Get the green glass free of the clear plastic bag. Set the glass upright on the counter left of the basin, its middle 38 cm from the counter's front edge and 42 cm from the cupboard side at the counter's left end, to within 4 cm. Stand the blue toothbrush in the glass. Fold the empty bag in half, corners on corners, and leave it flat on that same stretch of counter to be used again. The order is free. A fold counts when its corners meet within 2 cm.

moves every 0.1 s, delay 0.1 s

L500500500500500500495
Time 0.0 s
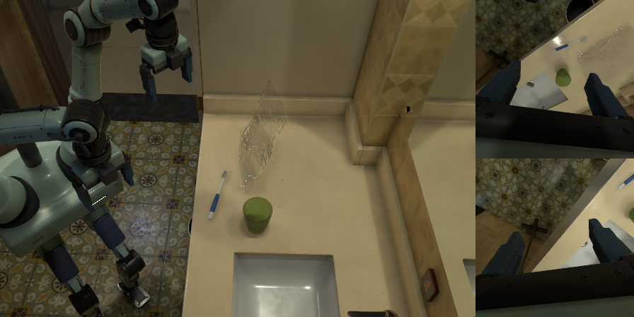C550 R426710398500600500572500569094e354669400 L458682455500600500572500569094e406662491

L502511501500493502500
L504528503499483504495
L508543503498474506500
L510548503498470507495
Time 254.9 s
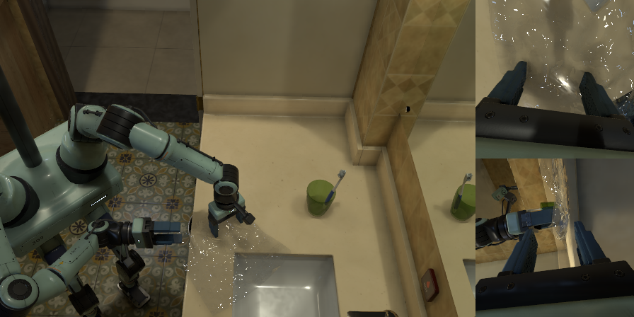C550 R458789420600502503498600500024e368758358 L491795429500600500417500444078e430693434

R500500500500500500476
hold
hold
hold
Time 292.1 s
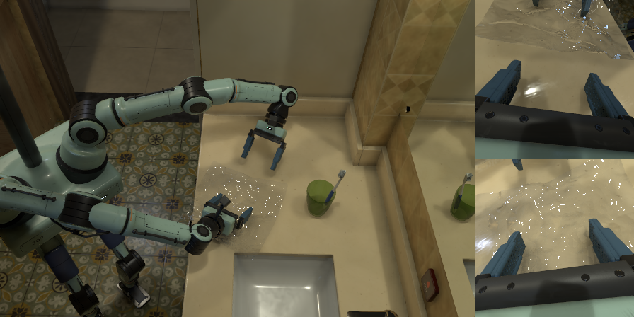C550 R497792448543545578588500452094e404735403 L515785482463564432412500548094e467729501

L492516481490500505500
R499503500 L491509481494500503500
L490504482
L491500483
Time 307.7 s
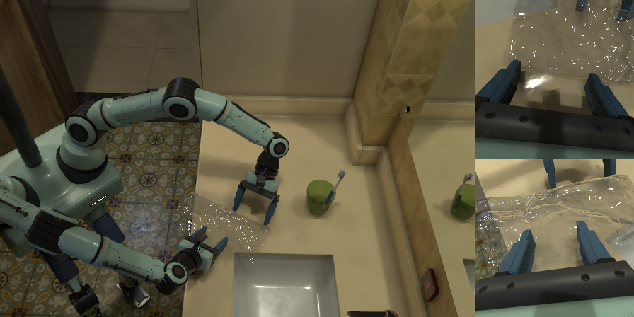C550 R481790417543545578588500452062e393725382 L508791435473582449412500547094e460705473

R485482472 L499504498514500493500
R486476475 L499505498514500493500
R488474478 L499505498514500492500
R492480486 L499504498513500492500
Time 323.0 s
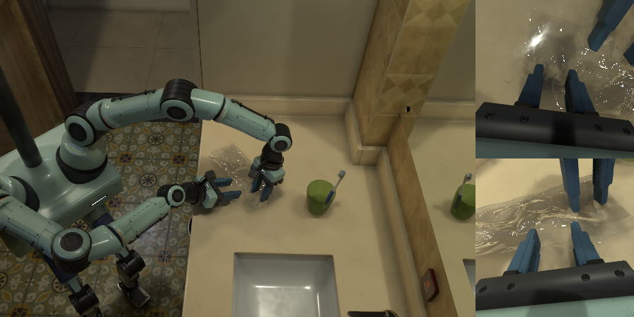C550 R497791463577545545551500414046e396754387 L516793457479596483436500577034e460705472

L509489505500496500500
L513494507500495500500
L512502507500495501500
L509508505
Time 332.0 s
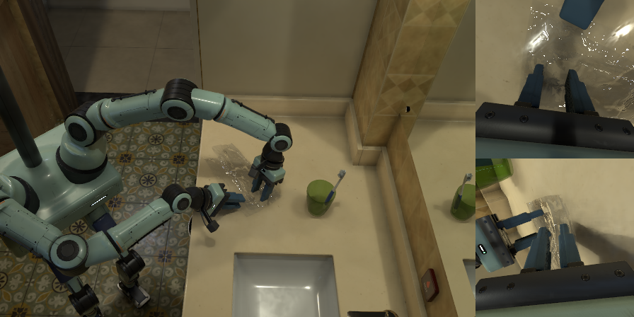C550 R501788448575556536449583476017e395758386 L516794458479596483437500578034e460706472

hold
R501500500500500500496
hold
R501500500500500500497
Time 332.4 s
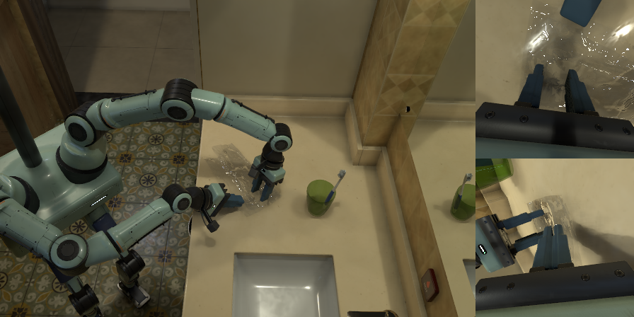C550 R502788448575556536449583476003e395758386 L516794458479596483437500578034e460706472

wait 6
R500501500
hold
hold
R502500501
R504499502
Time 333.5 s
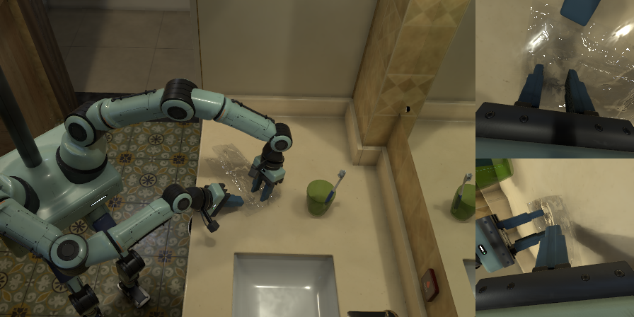C550 R502788448575556536450583476000e395758386 L516794458479596483437500578034e460706472

hold
hold
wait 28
R503502501
R504503501
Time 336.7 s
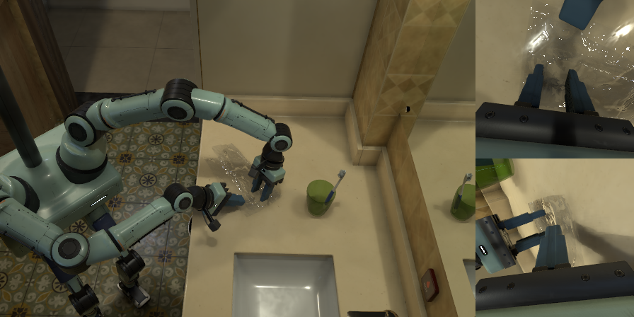C550 R502788449575556536450583476000e396758387 L516794458479596483437500578034e460706472

R504503501
hold
hold
hold
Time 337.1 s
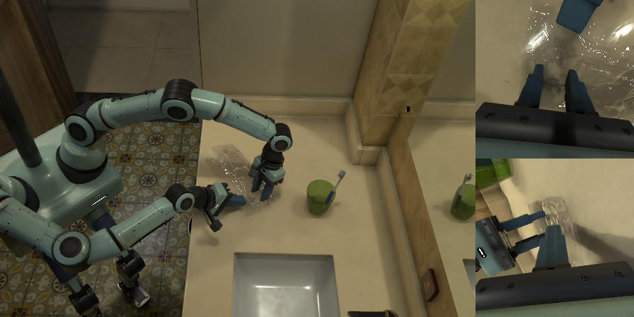C550 R503788449575556536450583476000e396758388 L516794458479596483437500578034e460706472

R494495498500500500514
R487490495500500500517e493500487
R482486493499499499500e490499482
R482487493497497498505e490497482 L498503500
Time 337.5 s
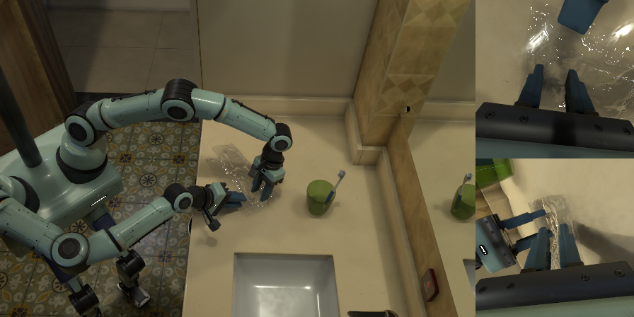C550 R501786448575556536450583476017e394758384 L516794458479596483437500578034e460706472

R483489495492493495500e489496482 L498496500
R484492497487489492503e490492483 L499488501
R484495501482484488500e492490485 L500481501
R485496503478480485503e493486486 L501477503
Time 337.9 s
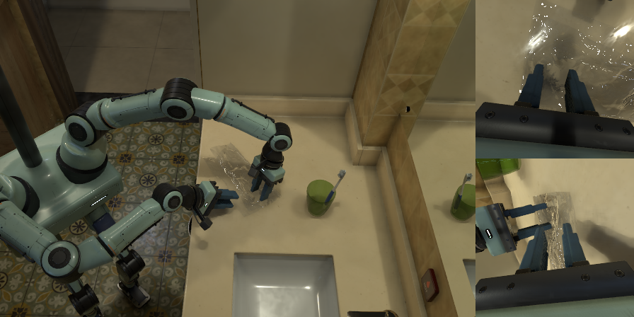C550 R495782446576554537458583463025e391755378 L516792458479596483437500578034e460704472

R485497506474477484500e493484487 L502477509499499501500
R485498506473476483503e494481488 L503477518498498502500
R485498507473475482500e494479489 L503476530497496504500
R485498507473475482503 L503474539497496504500
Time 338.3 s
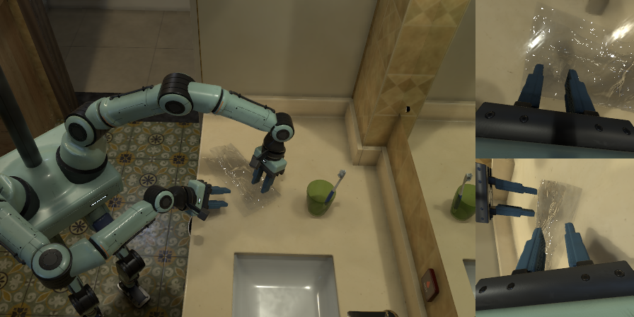C550 R489781448576551541490571431031e388749374 L516783462478596482436500577034e459702476

R485498507473475482500 L501477545496495505500
R485497507473476482503 L498479547496496505500
R485498507473476482500 L494484548496496505500
R485499506473476482503 L490488548496498504500
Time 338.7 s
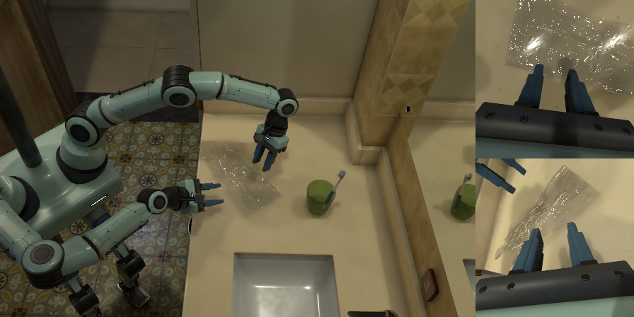C550 R484780450573549547527543414037e387739371 L516775478473593476432500573034e460702485

R484498505472475482500 L486493548496499504500
R484497505474477483500 L484496547496500505500
R489498503482484489500 L481499548496500505500
L481499546496500504500
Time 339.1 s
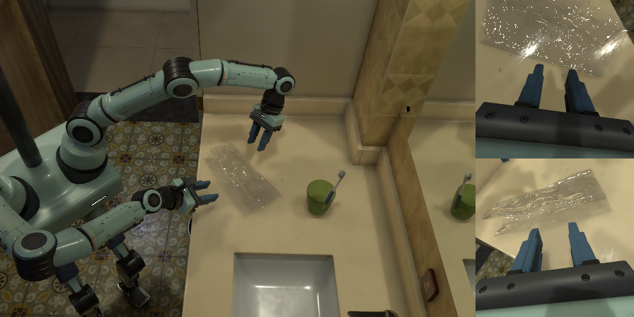C550 R479780452570549552555509417040e386730372 L512772493470591471431500573034e459702491

L486500532
R500500500500500500500 L493500516499500502500
L498500503500500501500
hold
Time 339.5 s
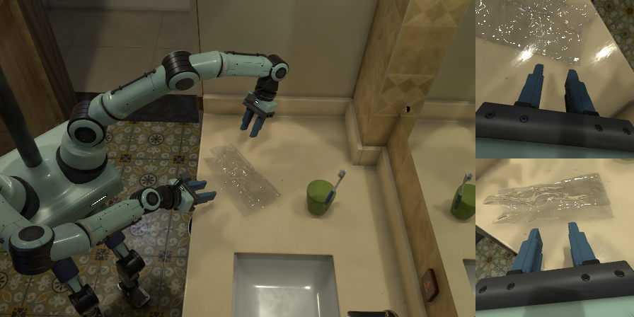C550 R477780452569550553561500421040e386726372 L507772505466588468431500572034e459703497

hold
hold
hold
L500500499
hold
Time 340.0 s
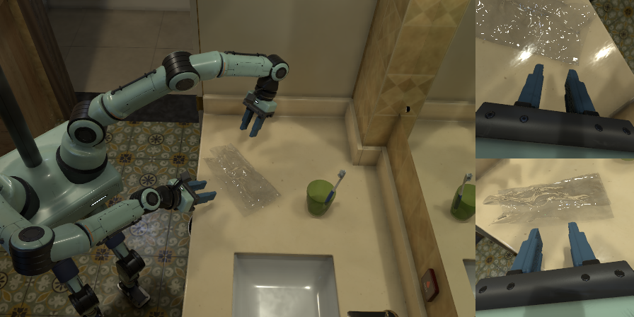C550 R478780452569550553561500421040e386727372 L507772505466588468431500572034e459703497

L500500499
hold
hold
R502493516499498501504 L496505498503501497506
R504486532498497502508 L492511496506503493511
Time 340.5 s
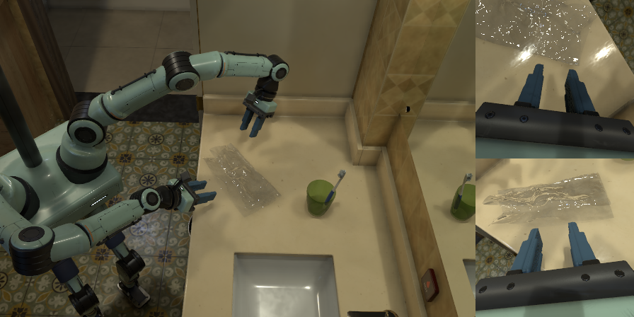C550 R478780452569550553561500421041e386727372 L507772505466589468431500572034e459703497

R506480546498496502500 L487515494508504491500
R507482548498496502500e519474541 L485516494509505490505
R510486547498496502500e519479543 L485516494509505490500
R512491546498496502500e518484545 L487515494508505490500
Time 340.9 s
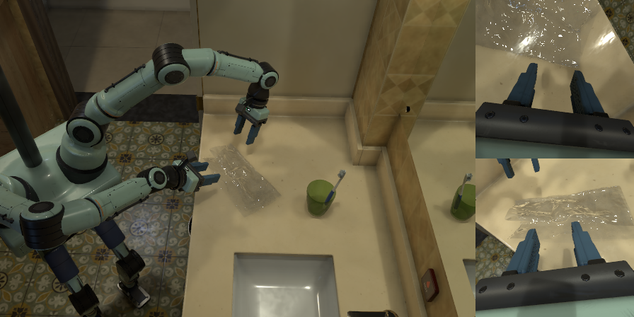C550 R480774468565553555565500424048e391718383 L502777503475594478435500576050e454693493

R517498544499497501500e519492546 L491510496506504493500
R521504542500497500505e519501546 L496505498503502497500
R525508539500498500500e519512542
R524510535500498500500 L500500500
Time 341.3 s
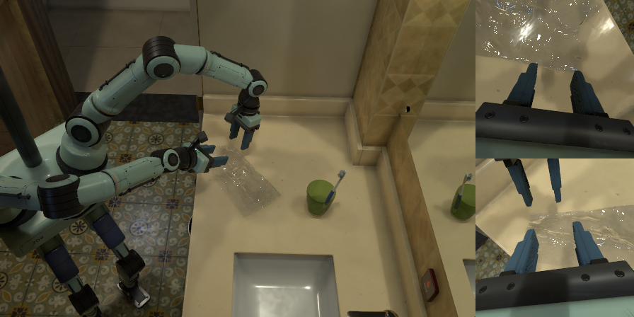C550 R487773485562554557568500427053e400715403 L500781501481597486438500578050e448687491

R516515524500499500497
R508520511
R501523500
R498524497500500500500
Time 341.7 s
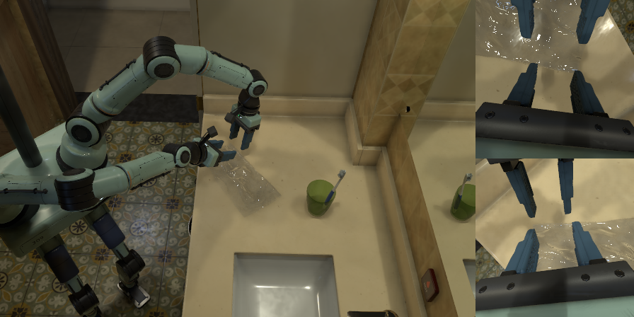C550 R491779491561555558569500427050e403721409 L499781501481597486438499578050e448687491

R497523497e502516495
R497521498e502520493 L500502500
R498518498e502520492 L499509499501500498500
R498514498e501514494 L498517498503500497500
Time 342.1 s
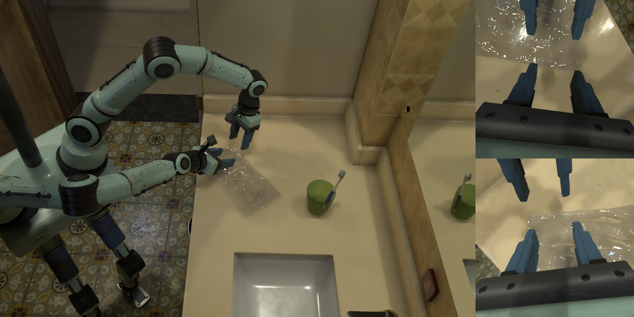C550 R490787490561555558569500427050e404727408 L499782501482597486438500578050e448687491

R498512498 L497522497503500496500
R498512498 L497524497504500496500
L497520498503500496500
R499505500 L497517499502500497500
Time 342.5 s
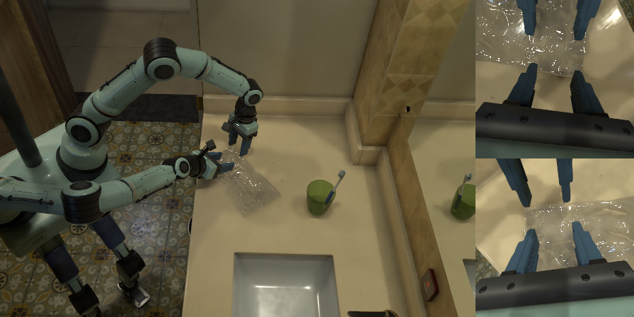C550 R489791490561554558569500427050e404731407 L499789500486598490438499578050e449687490

L499514500502500497500
L500513500
L500509500
hold
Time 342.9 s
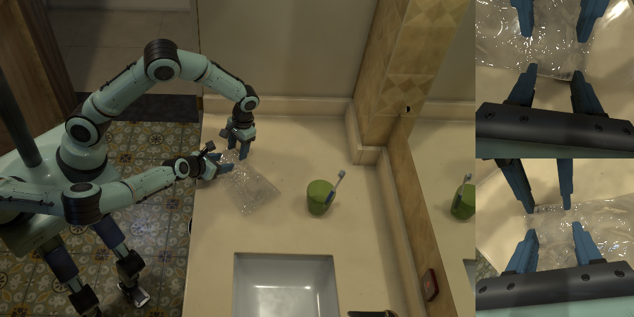C550 R489791490561554558569500427050e404732407 L498793500489599492438499578049e449687489

hold
hold
hold
L502493500
R500499500 L504484498500500500507
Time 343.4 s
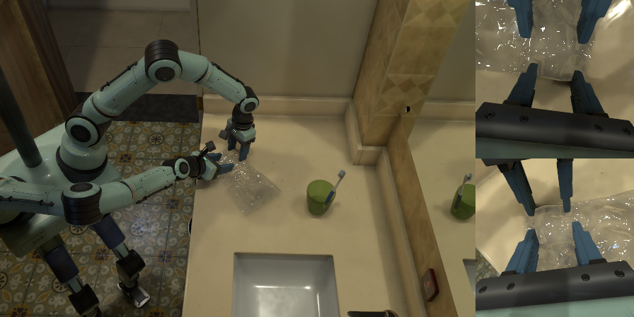C550 R489791490561554558569500427050e404732407 L498794500489599492438499578050e449688489

R500490498 L509479492
R499480497 L514480484500500500515
R499471496 L524485472
R499471494500500500510 L532489462499500501513
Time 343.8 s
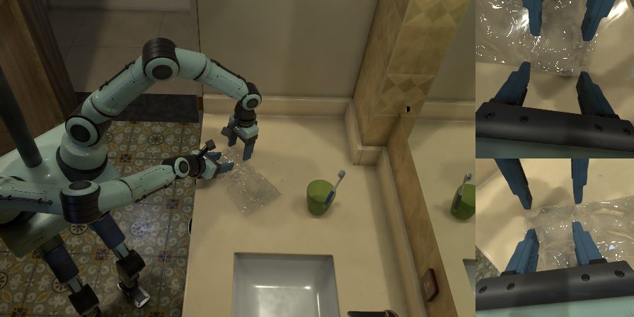C550 R489787489561554558569500427050e403726406 L502787497489599492438500578069e449687487

R505473486500502500500 L537492456
R511477478500503500516 L537491455499499502512
R518482468500504500500 L536490456499500501500
R524487463500505500510 L533490459499500501500
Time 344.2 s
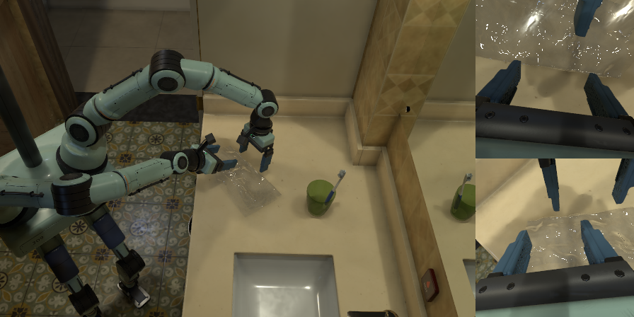C550 R490779485562554556567500426074e402720405 L513784484488599491438499578094e454693482

R529494461500505500500 L523493472
R533500463500504500510 L511497486
R535506464500503500500
R534509467500503500500
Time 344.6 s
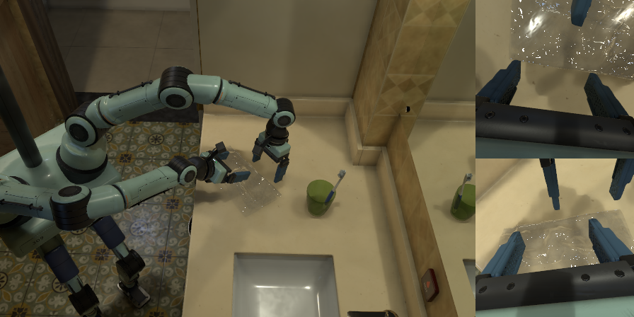C550 R500776472565555553563500422094e402727399 L522781473486599490438499578094e459701478

R524509476
hold
hold
hold
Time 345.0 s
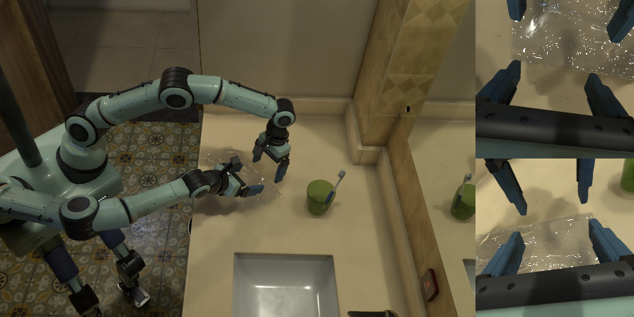C550 R509778463566555551561500421094e403738401 L522782473487599490438499578094e458700478

hold
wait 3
L500500501
hold
hold
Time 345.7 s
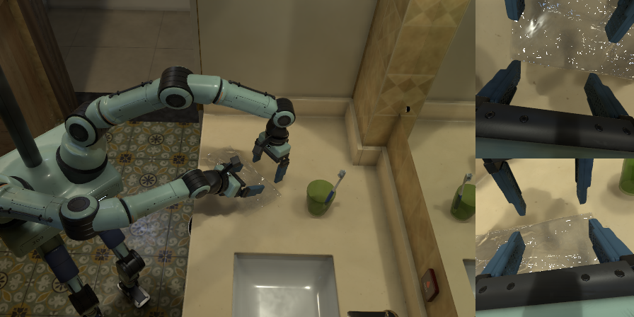C550 R509778463566555551561500421094e403738401 L522782473487599490438499578094e458700478

R502509501
R503518502 L500501500
R505525504 L500509500
R506525504 L499518500
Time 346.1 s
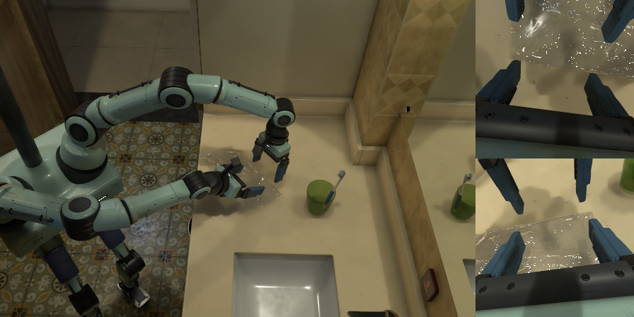C550 R510782463566555551561500421094e404741402 L522782473487599490438499578094e459701478

R504521503 L499524500501500499500
R502517501 L499523501
R500512499 L499519501501500498500
R499511498 L500515501
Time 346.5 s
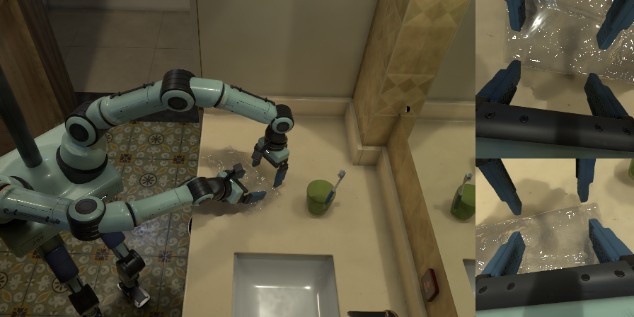C550 R511789464566555551561500421094e404745405 L522788473487599491438499578094e460702477

R499507499 L500512500501500499500
L500511499501500499500
hold
hold
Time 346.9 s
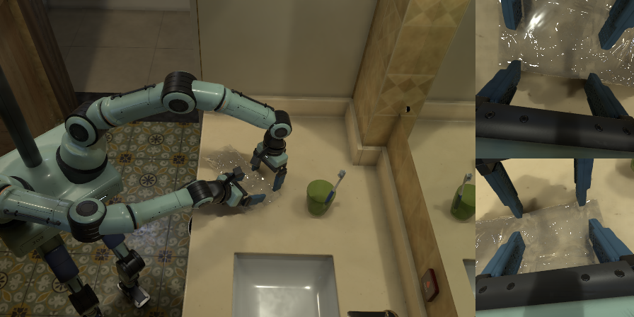C550 R511791464566554551561500421094e404747404 L522794473489599492438499578094e460704477

L499501500
hold
L500501500
L500500500
L500492501499500501500
R500499500 L500483502499500502493
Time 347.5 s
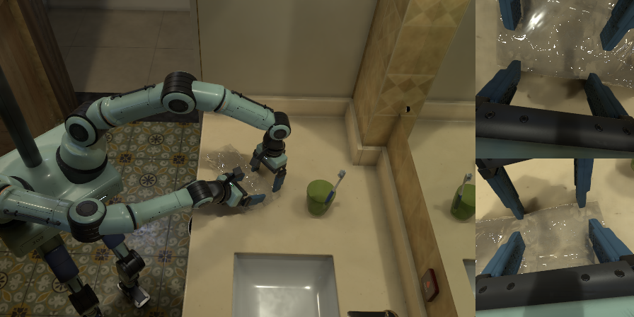C550 R511791464566555551561500421094e404747404 L521794473489599492438500578094e460704477

R499490498 L499474506498499503500
R497479496500500500497 L497471509496498504473
R492471494 L494469518494497507500
R486471494500500500487 L491467525491495510460
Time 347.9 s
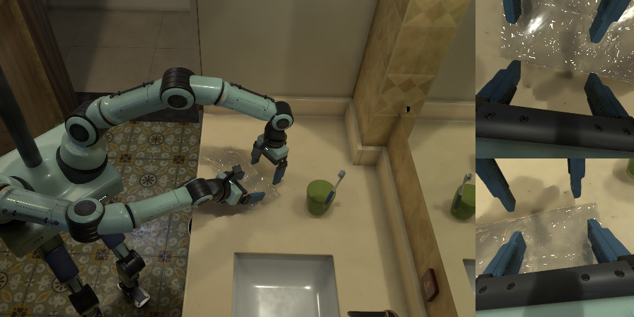C550 R510786463567554551561500421091e404743402 L520784476484598487436500577094e459701480

R474476492500500499500 L488468533490495511460
R463482489501500499486 L485473535491495511480
R460490488501500499500 L484482532493497508500
R465494490e483456482 L485490527495498506500
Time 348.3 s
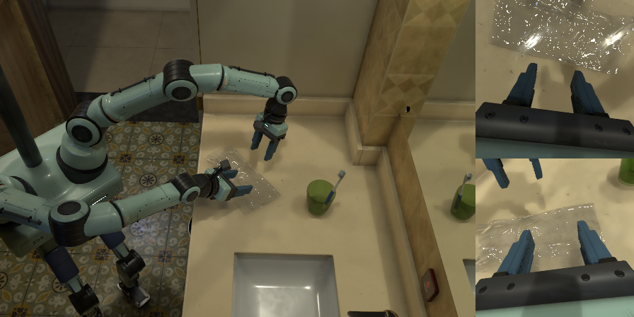C550 R501779460567553551561499420064e400733393 L516775487474594477432500573050e460702487

R471497494e486457495 L487496523496499504500
R473498495501499500486e486474489 L488498523497499504500
R466498493e481501469 L485498528497500504500
R457496489501500499500e475521452 L482498537496500505500
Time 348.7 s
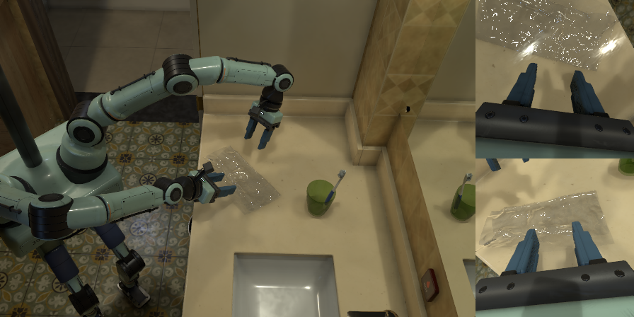C550 R489778457567553552561500421050e393719385 L511773497469591471431500572050e459702494

R463494490e477520459 L484498532
Re487509478 L491499520
R494498500 L497500506499500501500
hold
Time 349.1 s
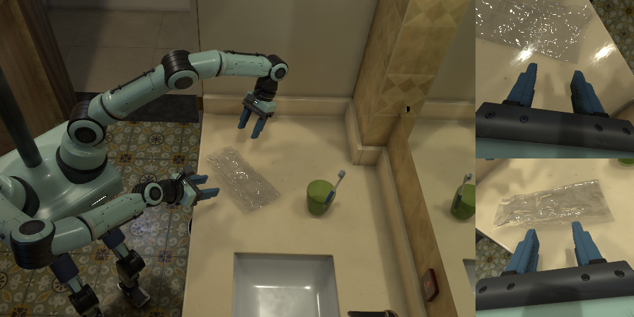C550 R479776454568552552561500421050e387724374 L507772505466589468431500572050e458702498

hold
R493501509493494490494
R487501517485488480488
R483502524480484473500
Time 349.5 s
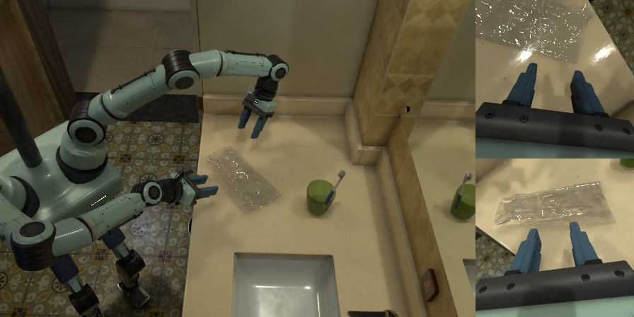C550 R477776457570549552565488425038e387728373 L506772505466588468431500572050e459702498

R483500525479484471494
R482501527479484471500
R482502527479484470494
R483503526479484470500
